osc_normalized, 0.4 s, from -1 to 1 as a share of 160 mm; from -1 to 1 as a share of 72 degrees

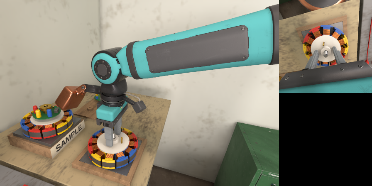R 488 66 73, 0 0 -100, -30 96 0, 47. Base. Camera 215 364 408, 49 -77 -42, -83 -56 6

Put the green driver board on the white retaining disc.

[0.182, -0.150, 0.238, 0.000, 0.000, 0.000, -0.09, 0.000, 0.000, 0.000]
